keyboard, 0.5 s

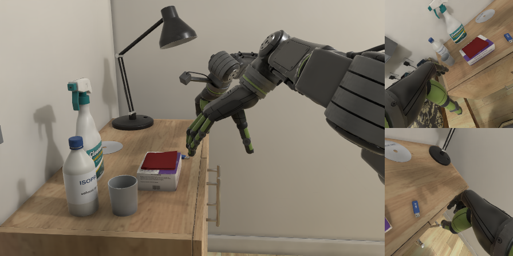R 35 312 953, 1 100 0, -33 0 95, 20, tips 15 23 125, 15 71 125, 6 44 74, -10 40 66, -22 39 60. L 59 254 632, 0 100 0, 100 0 -7, 96, tips 15 12 123, 21 -106 124, 4 -106 125, -13 -107 122, -28 -104 102. Camera 405, 0 32 95, 100 0 0

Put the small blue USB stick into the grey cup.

R> a33 f9 s13 e20 j1
